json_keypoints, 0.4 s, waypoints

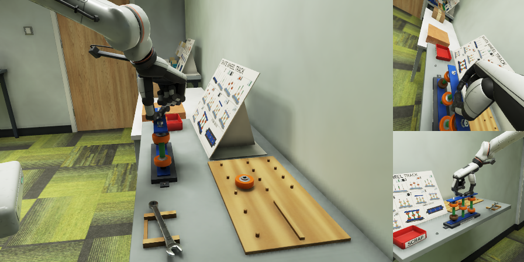R 581 -46 944, 4 2 -100, 79 61 4, 1, tips 24 50 154, 26 80 157, 9 63 92, -14 60 81, -31 59 74. Base. Camera 313 -785 1192, 43 83 -35, 88 -47 -2
{"arm": {"points": [576.1, -48.3, 1063.5, 572.6, -52.1, 943.2, 589.0, -39.4, 944.1], "thumb": [24.4, 49.6, 154.4], "index": [25.8, 80.0, 156.8], "middle": [9.4, 63.4, 91.9], "ring": [-14.2, 60.4, 81.3], "little": [-30.8, 58.6, 73.7]}, "base": [0.0, 0.0, 0.000]}

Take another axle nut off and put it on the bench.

{"arm": {"points": [578.6, -49.7, 1063.5, 576.2, -52.7, 943.2, 585.8, -34.5, 944.3], "thumb": [24.4, 52.4, 152.7], "index": [26.3, 76.7, 154.7], "middle": [9.4, 63.5, 91.9], "ring": [-14.7, 59.9, 81.7], "little": [-30.3, 58.6, 73.7]}, "base": [0.2, 0.0, 0.000]}
